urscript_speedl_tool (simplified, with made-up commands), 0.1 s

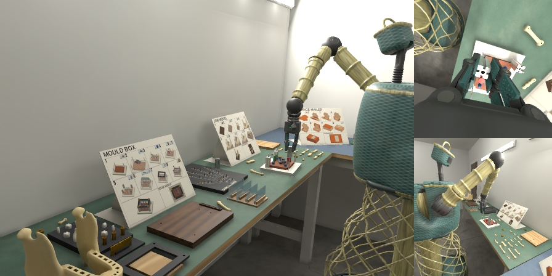R 482 474 1916, 0 100 0, -90 0 44, 24. Base. Camera 1487, 1 22 97, 100 -4 0

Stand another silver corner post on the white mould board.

speedl(in_tool([-0.003, 0.003, 0.019, 0.00, 0.00, 0.00]), a=5)
rq_move(255)
set_base([0.000, 0.000, 0.00])
